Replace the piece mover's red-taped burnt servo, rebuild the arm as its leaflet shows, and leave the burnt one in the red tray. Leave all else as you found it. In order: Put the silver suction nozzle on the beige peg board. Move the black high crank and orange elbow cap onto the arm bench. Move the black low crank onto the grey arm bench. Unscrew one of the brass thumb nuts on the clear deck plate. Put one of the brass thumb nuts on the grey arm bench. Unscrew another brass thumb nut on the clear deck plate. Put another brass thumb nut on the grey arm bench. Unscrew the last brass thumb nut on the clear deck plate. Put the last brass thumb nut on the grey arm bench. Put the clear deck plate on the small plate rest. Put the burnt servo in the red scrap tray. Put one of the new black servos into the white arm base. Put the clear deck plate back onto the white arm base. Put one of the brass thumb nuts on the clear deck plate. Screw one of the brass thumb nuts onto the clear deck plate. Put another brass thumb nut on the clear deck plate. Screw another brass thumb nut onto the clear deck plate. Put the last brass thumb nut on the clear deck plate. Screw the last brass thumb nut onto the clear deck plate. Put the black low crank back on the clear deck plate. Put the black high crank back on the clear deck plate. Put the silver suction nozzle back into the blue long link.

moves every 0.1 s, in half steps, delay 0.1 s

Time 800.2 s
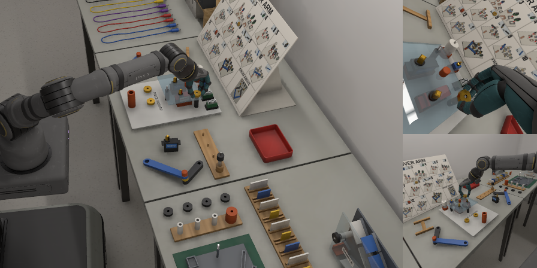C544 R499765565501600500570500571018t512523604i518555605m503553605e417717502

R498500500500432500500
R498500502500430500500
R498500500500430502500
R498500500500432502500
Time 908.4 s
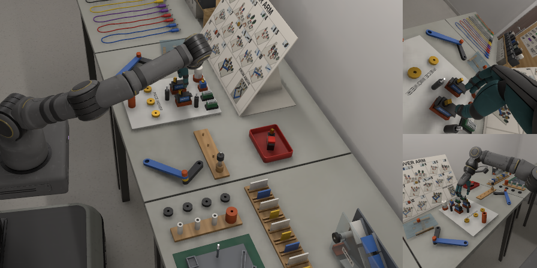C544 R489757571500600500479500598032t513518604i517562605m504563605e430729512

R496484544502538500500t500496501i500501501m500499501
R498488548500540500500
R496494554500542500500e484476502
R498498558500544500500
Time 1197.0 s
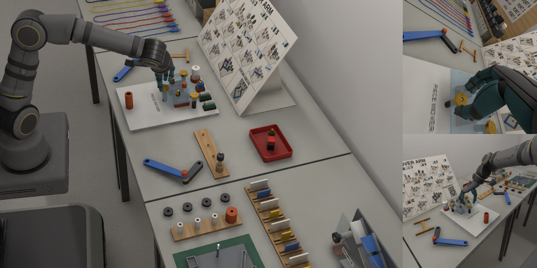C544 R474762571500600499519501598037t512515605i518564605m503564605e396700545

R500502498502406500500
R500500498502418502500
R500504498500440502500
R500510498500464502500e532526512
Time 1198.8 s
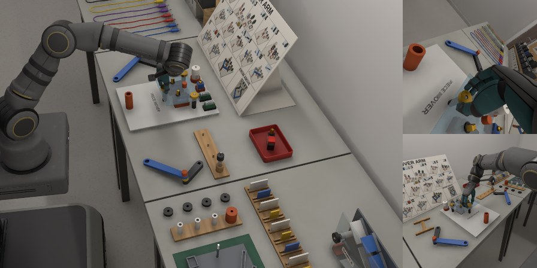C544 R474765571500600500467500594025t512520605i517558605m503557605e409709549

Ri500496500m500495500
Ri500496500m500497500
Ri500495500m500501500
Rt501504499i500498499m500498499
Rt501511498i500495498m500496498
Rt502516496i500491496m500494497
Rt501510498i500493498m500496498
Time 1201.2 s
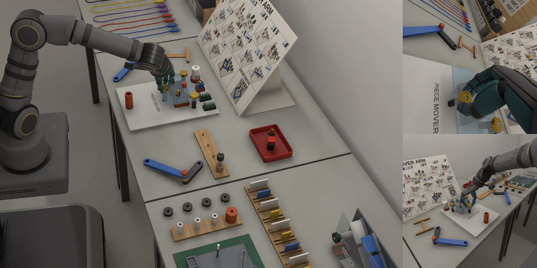C544 R474765571500600500547501588020t512521604i518553605m504553605e390698543

R502500496500572500500t501509498
R502500496500572500500t502511498i500493498
R502500496500572500500t502512497i500492498m500494498e468488468
R500500496500572500500t501513496i500490497m500493497
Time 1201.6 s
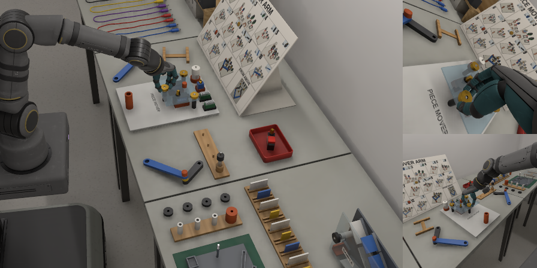C544 R475765571499600499573501568019t513522604i518554605m504554605e385696538

R500500498500572500500i499490497
R502500498500572498500t500512497
R502500498500572498500e480502522
R502498498500572498500
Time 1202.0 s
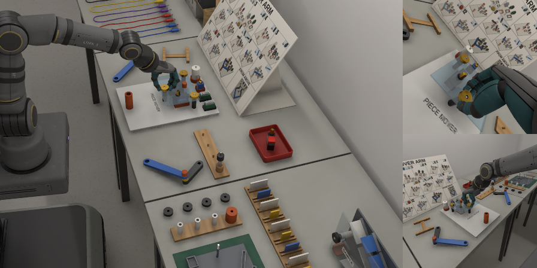C544 R475765571499600500593501536019t513523604i518554605m503554605e381695534

R502498498500572498500
R500498496500572500500
R500498496498572500500
R500498496498572500500t501510497i499492498m500494498
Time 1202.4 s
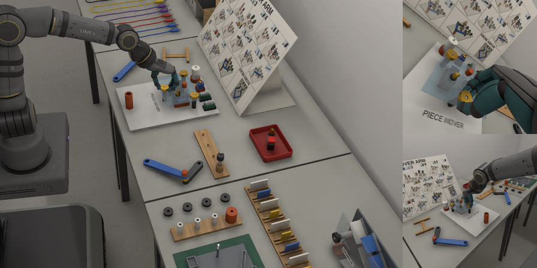C544 R475765571500600501600500494019t513522604i518553605m503553605e376697548

R500498496498574500500t501512497i499491497
R500500496500574500500t500513497m501493498
R500500496500574500500
R500500496500572500500t500513496
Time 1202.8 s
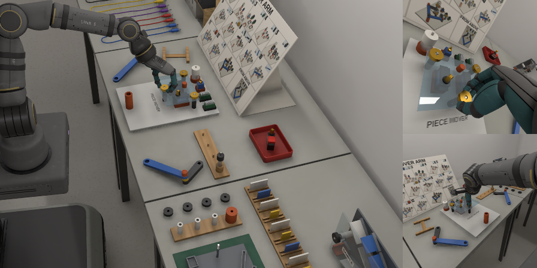C544 R475765571500600500592500461019t513522604i517553605m503553605e374703560

R500500496498572500500
R498500496498572500500
R498500496500570500500t499509498i500494499m500495498
R498500498500564500500t499511497i500494498
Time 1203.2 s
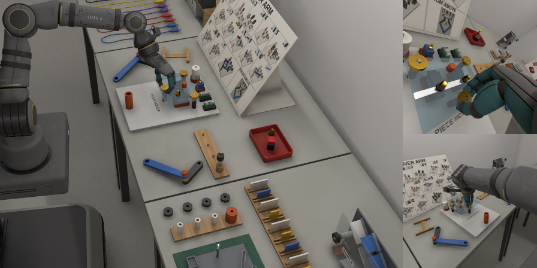C544 R475765571501600500571500430019t513522604i517553605m504553605e377711572

R498500498500550502500t500512497i500492498m500494498
R498500498500532502500t500514496i499491497m500494497
hold
hold
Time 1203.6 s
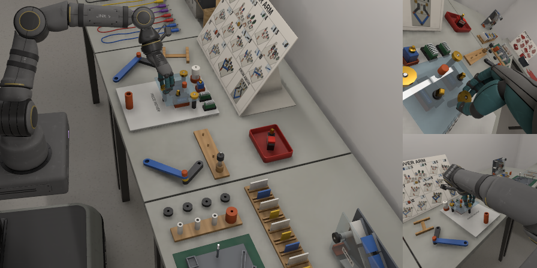C544 R475765571500600500550500414019t513522604i518553605m504553605e382717577

hold
hold
R500498498500500500500
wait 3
R500498498500500500500
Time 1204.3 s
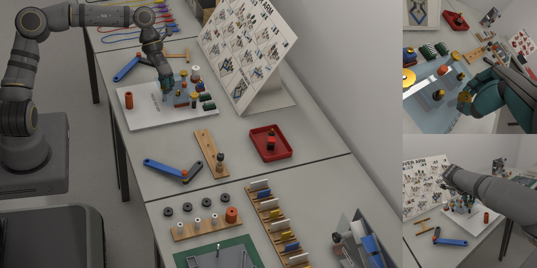C544 R475765571501600500548500413019t513522604i518553605m504553605e383718577

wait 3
Ri500492498m500494498
Rt500506499i500496499m500497499
Rt500499500i499500500m501500500
Ri499501500m500501500
R500500498t500499500i500502500m500502500
Rt500498500i500502500m500502500
Rt500497500i500503500m500503500
Rt500493500i500508500m500508500
Rt500495500m500508500
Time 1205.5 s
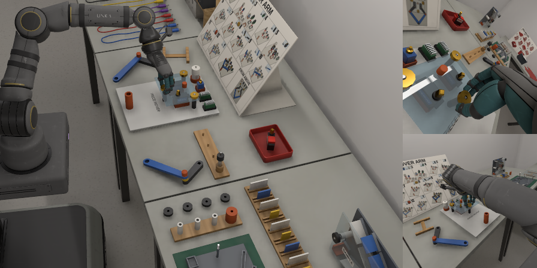C544 R475765571501600500548500413026t513518604i518557605m504556605e383718577

Rt500498500
hold
Ri500501500
hold
R500494498
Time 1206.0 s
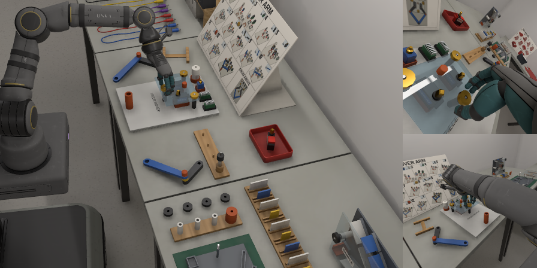C544 R475765571501600500549500413036t513515604i518563605m504564605e383718577

R498486500500498500500
R498480500500488500500
R498478500500472502500
R500482498500450502500
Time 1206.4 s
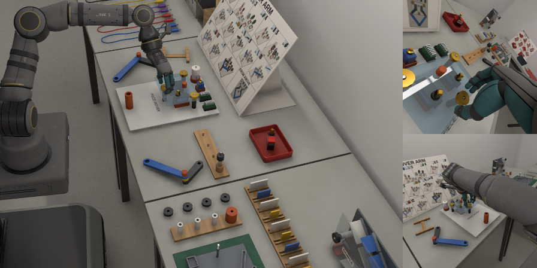C544 R475763571500600500553500415036t513515604i518563605m504564605e381716576

R500490498500428500500
R500494498500412500500
R500500498500404500500
R500500498500400500500
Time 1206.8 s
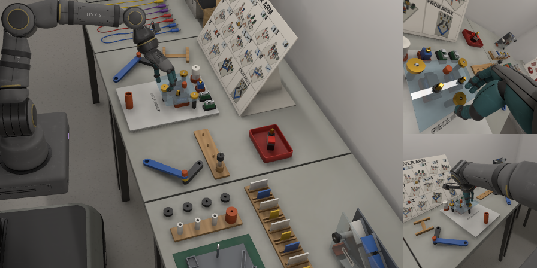C544 R475762571500600500578500438036t513515604i518563605m504564605e377710571

R500502500500400500500
R500502500500400500500
R502500500500400500500
R502500500502400500500
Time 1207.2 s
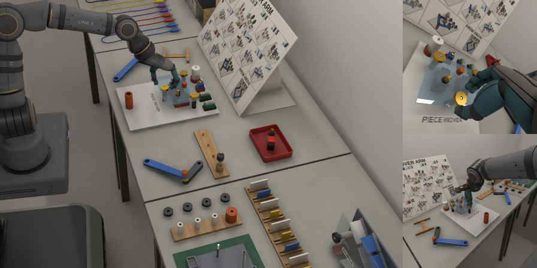C544 R474761571500600499599500486036t513515604i518563605m504564605e374699554

R502502500502398500500
R500504500500398502500
R502504500500400500500
R502502498500400500500
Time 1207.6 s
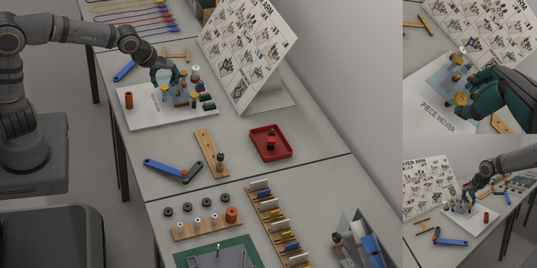C544 R474762571500600500592500538036t513515604i518563605m504564605e380694533

R502500498502398500500
R500498498502398500500
R500498498500398500500
R500498500500398500500
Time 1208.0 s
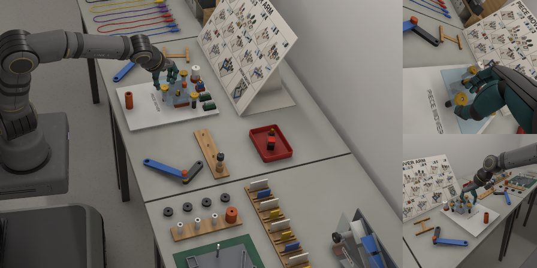C544 R474762571500600500560500580036t513515604i518563605m504564605e390697518

R500500498500398500500
R502502498502400500500
R500502498500400500500e596572482
R500502498500408500500
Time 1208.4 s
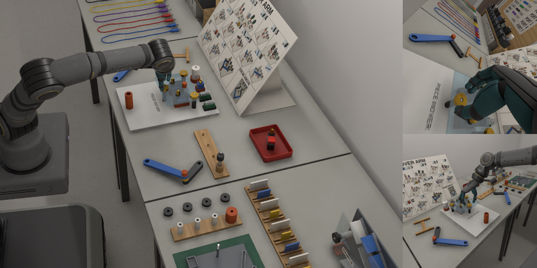C544 R474761571500600500510500599036t513515604i518563605m504564605e406707505

R500500498500422500500
R500504498500444502500
R502510500500468502500
R502516500
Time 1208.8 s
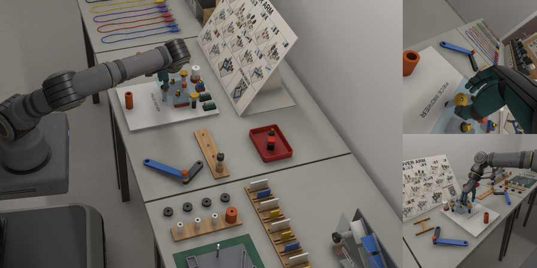C544 R474762571500600500470500596036t513515604i518563605m504564605e417716506

R502518500
R500516500
hold
hold
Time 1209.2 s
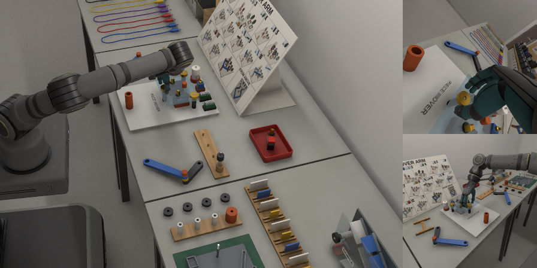C544 R474764571500600500467500594036t513515604i518563605m504564605e420718506

hold
hold
Rt500503500i500496500m500496500
Rt500505500i500495500m500495500
Ri500495500m500495500
